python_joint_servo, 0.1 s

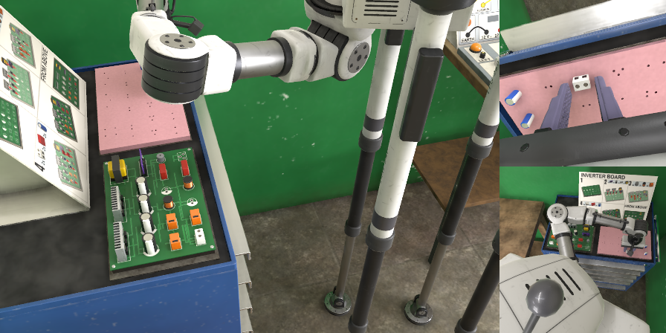R joints -48 106 88 125 -104 -82 -95, 615 -104 1005, 0 0 -100, -32 95 0, 32. Torso joints 690. Base. Camera 308 914 1732, 8 -71 -70, -100 -10 -2
arm.servo_j([-0.844, 1.842, 1.542, 2.187, -1.809, -1.440, -1.658])
arm.gripper.move(0.032)
torso.move(0.690)
base.move(0.000, 0.000, 0.000)

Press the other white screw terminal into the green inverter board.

arm.servo_j([-0.844, 1.835, 1.567, 2.195, -1.787, -1.422, -1.663])
